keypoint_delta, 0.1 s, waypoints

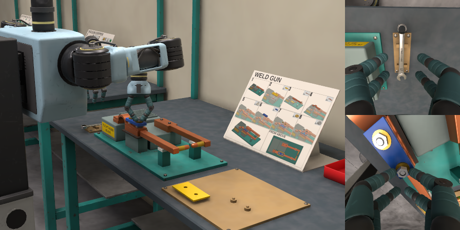R -115 481 1647, 1 99 -17, 100 0 4, 19, tips 19 -17 130, 19 18 131, -19 11 128, -19 -11 128. L -318 481 1945, 1 100 4, -54 -3 84, 49, tips 19 33 131, 19 -32 131, -19 -32 131, -19 33 131. Base. Camera 611, 0 27 96, 100 -1 0

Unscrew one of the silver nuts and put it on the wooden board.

R503500499477499535469500479t500499501i500500500m500507503r500493503 L500501501503500496498500503t500500500i500500500m500500500r500500500 B501500500
